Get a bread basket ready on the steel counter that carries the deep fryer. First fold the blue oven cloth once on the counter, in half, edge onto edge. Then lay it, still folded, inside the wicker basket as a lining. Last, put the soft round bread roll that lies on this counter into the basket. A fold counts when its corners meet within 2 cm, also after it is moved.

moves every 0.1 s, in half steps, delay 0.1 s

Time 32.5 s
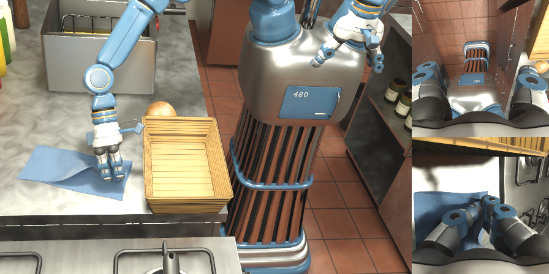C539 R468695450526580446492446416000t500492616i515509620m484510620e493610531 L597622482500600500401500487115t500572616i515429617m485429617e632549548

R483498499501498494500
R490500493496494494500
R502502490492492494500
R508502488491494496500
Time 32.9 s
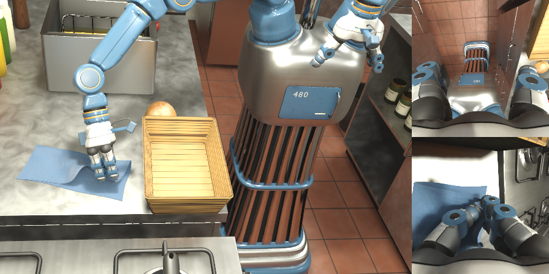C539 R466695449531578446492445417000t500492616i515509620m484510620e493617530 L597622482500600500401500487115t500572616i515429617m485429617e632549548

R510500489492498498500t500504498m500497499
R510498489496504503500t500497500i500502501m500502501
R508494484501514507500t500485501i500513500m500513500
R510490478502522510500t500477500i500521498m500520497
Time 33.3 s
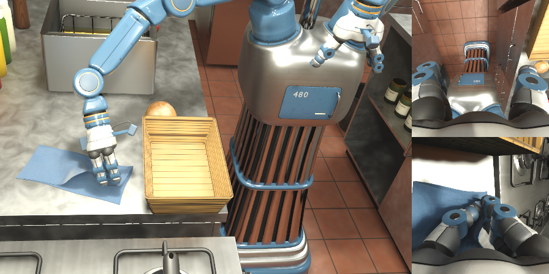C539 R467695446530576442492442419000t500491616i515510620m484511621e493615530 L597622482500600500401500487115t500572616i515429617m485429617e632549548

R511488476502524514500t500481500i500520497
R508490484504518515500t500485499
R507492490503510512500m500510499
R503496499504504511500
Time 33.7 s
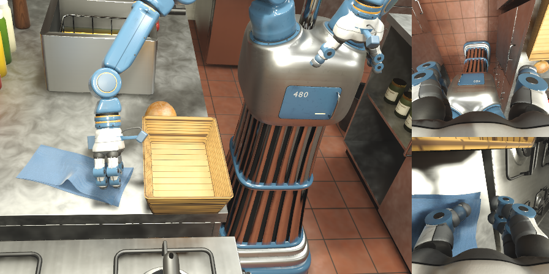C539 R470693442514579441486442420033t500471616i515527618m484527618e496606528 L597622482500600500401500487115t500572616i515429617m485429617e632549548

R501496503506498511500i500503500
R501492503510496511500
R502486501513498510500
R503484499514502509500
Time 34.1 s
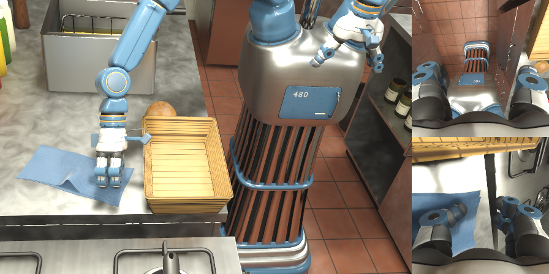C539 R470692442508583445491446416040t500468616i515530618m484531618e500602525 L597622482500600500401500487115t500572616i515429617m485429617e632549548

R501482498513502506500
R497482501509502504500
R496482505
R495484506498500499500
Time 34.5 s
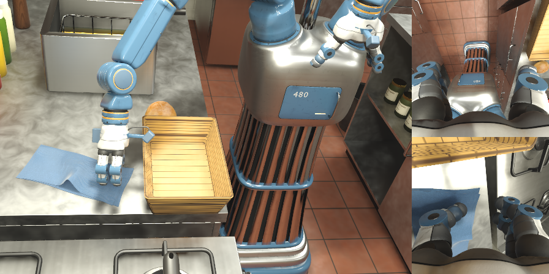C539 R470688442503588452491452412041t500468616i515531618m484531618e504598522 L597623482500600500401500487115t500572616i515429617m485429617e632549548

R493484506495500496500
R496490505
hold
hold
